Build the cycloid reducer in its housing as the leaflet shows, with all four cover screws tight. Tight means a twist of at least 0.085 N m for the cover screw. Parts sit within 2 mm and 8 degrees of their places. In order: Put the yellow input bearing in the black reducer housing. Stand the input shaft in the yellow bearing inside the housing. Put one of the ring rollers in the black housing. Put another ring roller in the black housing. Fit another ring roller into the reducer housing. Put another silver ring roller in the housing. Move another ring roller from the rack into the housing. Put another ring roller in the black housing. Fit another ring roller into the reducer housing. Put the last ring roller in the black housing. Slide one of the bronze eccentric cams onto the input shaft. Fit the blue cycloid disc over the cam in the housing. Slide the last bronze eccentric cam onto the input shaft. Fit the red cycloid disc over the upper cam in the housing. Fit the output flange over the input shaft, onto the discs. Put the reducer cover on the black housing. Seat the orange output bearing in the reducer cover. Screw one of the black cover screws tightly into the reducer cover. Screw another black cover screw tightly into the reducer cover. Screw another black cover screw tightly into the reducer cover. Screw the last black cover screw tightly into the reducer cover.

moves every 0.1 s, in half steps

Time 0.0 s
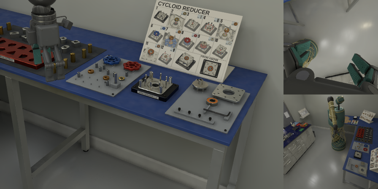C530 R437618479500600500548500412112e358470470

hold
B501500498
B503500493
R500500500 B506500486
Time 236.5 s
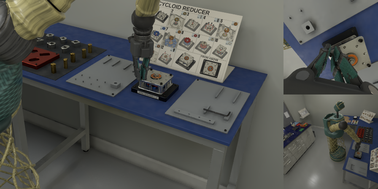C530 R505663569500600501596499529012e516510497

hold
hold
hold
R507500503
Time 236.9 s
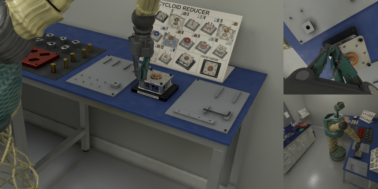C530 R505663569500600500596500529012e516510497

R512500509
R504500526
R493502543
R483502535
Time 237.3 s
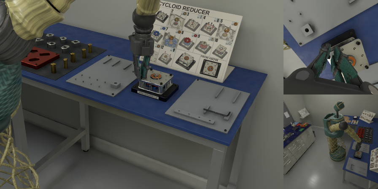C530 R504663573499600500596501529013e516512500

R479500509
R490498476e495488487
R506496455e506492466
R519498459e511500467
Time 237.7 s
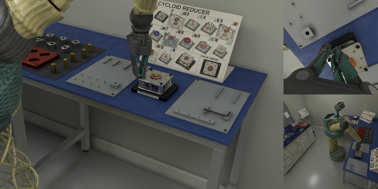C530 R503663574501600501595499530014e515510498

R520498487e510508483
R508498527e506512509
R499498548e497510531
R486496538e489498531
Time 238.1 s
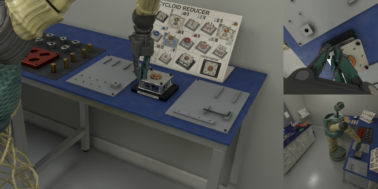C530 R504663574500600500596500529014e516512499

R481496508e489490513
R490498476
R503500458
R514502462
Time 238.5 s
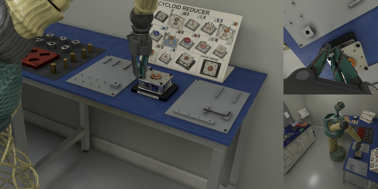C530 R504663572501600501596499529013e515510499

R518500490
R509502522
R494502545
R484502537e491504531
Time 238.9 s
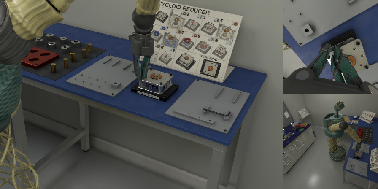C530 R504663573500600500596501529013e516512500

R480500511e489494515
R488504474e496492491
R504500456e503490470
R517502459e512500471
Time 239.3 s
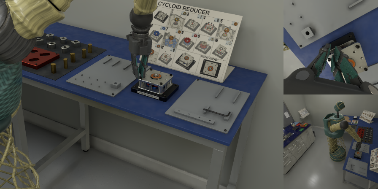C530 R503663572501600501595499530014e515510499

R520502487e513510485
R509502522e506514509
R496502544e497510530
R486502536e489500531
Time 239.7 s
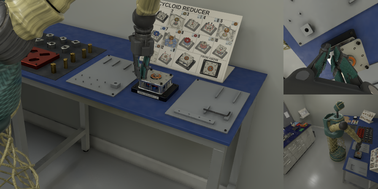C530 R504663573500600500596501529013e516512499

R480500511e488490517
R489500478e494488491
R503500458e504492472
R517502459e512502471
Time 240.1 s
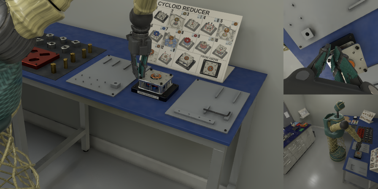C530 R503663574501600503595499530013e515510499

R526502471e512508483
R514498515e504512507
R497500542e495508530
R484500539e487498534
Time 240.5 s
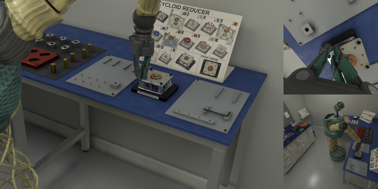C530 R505663572499600500596501529014e516512499

R478500513e487490522
R489500480e493488496
R503500460e502490473
R516500461e510500471
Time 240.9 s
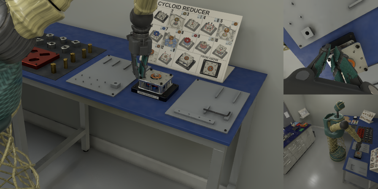C530 R503663572501600501595499530013e515510499

R520498487e512510483
R507498523e506512509
R494498545e497510530
R486498536
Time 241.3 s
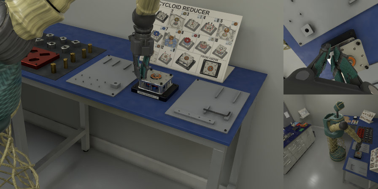C530 R504663574500600499596501529013e516512499

R479500509
R488500474
R505498458
R515500460
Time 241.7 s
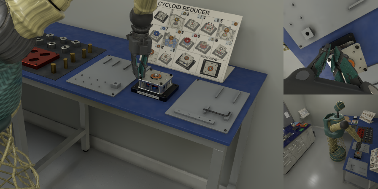C530 R503663573501600501595499530013e514510499

R519500483
R509500521
R495502542e500514529
R485500534e494504526
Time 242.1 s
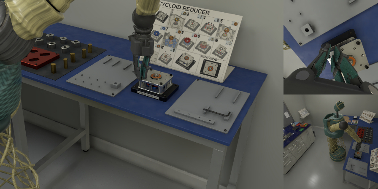C530 R504663572500600500596500529013e516512499

R479502509e488492517
R488500482e491490498
R501498469e500492482
R508500472e508498480
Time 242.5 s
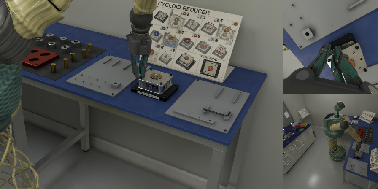C530 R503663574501600501595499530013e514510500

R506500482498502500487e507504488
R503500493498502500500e505504495
Re501502498
hold
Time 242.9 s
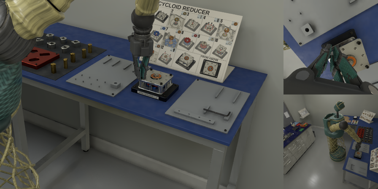C530 R504663572501600501596499529009e515510498

hold
hold
R504500499498542500500
R508500498498582500500
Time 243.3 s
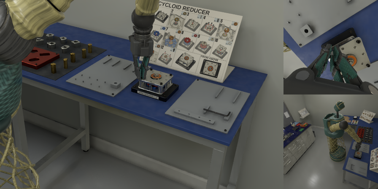C530 R505663572500600500599500517009e514509500

R508500498500594500500e460470540
R506500499500588498500e458470541
R504500499500556500500
R500500500500520500500
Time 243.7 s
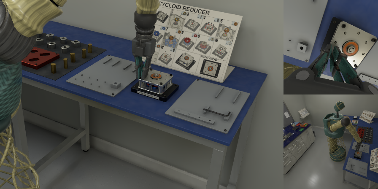C530 R506663571500600500592500461008e507504506

hold
hold
R501500498500540500500
R503500497500572500500
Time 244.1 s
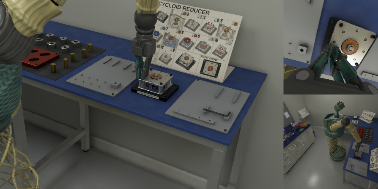C530 R507663571500600500585500447008e505503508

R501500498498552500500
R500500500500520498500
hold
hold
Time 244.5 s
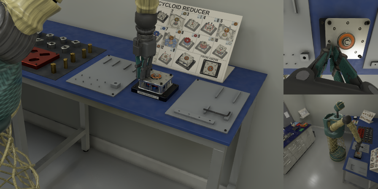C530 R507663571501600500571500429009e500500512

R498500500500500500514
R498500500500500500508
hold
hold
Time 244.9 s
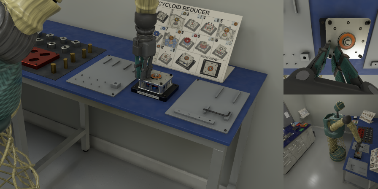C530 R507663571501600500571500429017e500500512

hold
hold
hold
hold
R502500500
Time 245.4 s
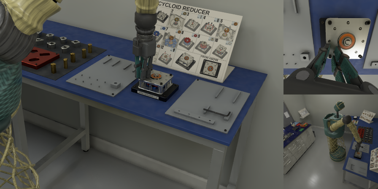C530 R507663571500600500571500429017e500500512

hold
hold
hold
hold
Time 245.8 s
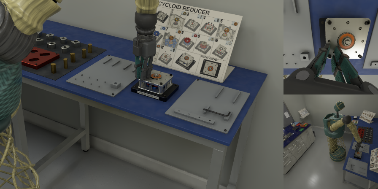C530 R507663571500600500571500429017e501500512

R500496502
R500480500
R500458500500500500540
R497438497500500500540e496470448
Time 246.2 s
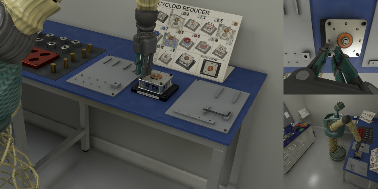C530 R507659571500600500570500429020e500498509

R493428489500500500540
R489430470500500500540
R480436451498500500540
R473442438498500500540
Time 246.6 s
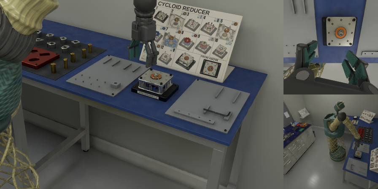C530 R505644565501600500570500429096e496488494

R472452435e476462423
R474464440
R481476453
R490488474
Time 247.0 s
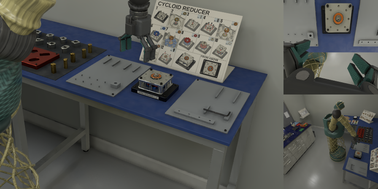C530 R500635552501600500570500429112e490481480

hold
hold
hold
hold
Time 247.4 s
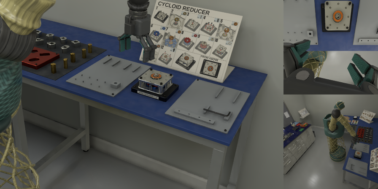C530 R499635551500600500570500429112e490481479

hold
hold
hold
hold
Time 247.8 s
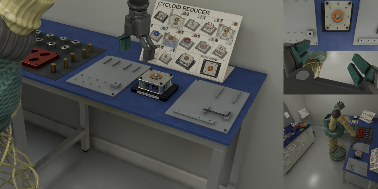C530 R499635551500600500570500429112e490481479

hold
hold
hold
hold
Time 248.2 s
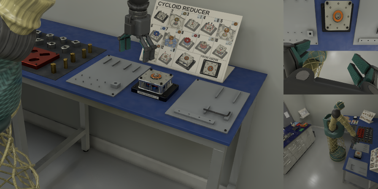C530 R499635551500600500571500429112e490481479

done
